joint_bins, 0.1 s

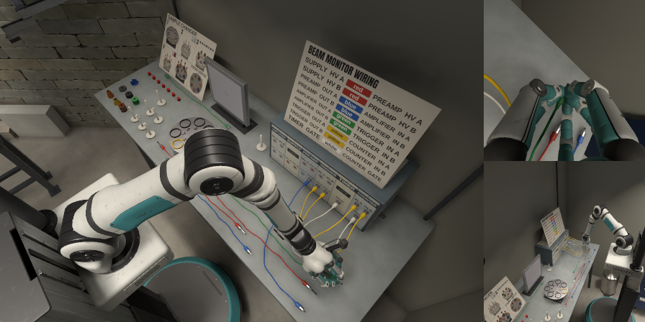R joints 33 53 109 62 -36 87, 493 -431 93, 15 -71 -69, -97 3 -24, 7, tips 0 -11 143, 10 -4 142, 5 7 142, -5 15 145, -12 -8 145. Torso joints 844. Base. Camera 186 -435 1064, 34 46 -82, 74 -67 -7

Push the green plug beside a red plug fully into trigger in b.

126 121 140 109 130 137 0 128 128 128 128 128 128 128 128 128 128 128 128 128 128 128 128 128 128 128
